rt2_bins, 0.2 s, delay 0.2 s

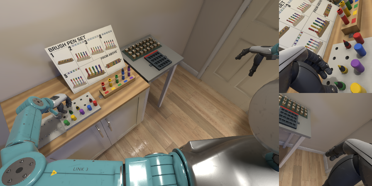R 484 -297 302, 0 0 -100, 100 0 0, 96, tips 15 -12 123, 21 106 124, 4 106 125. L 424 627 85, 0 0 -100, -98 18 0, 25, tips 15 -27 125, 23 -66 126, 7 -67 126. Base. Camera 53 309 742, 56 -11 -82, -10 -99 6

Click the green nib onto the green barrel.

0 128 128 128 128 128 128 0 128 128 128 128 128 128 128 128 128 128 128 116 128 128 128 189 128 128 128 128 128 128 128 128 128 128 128 128
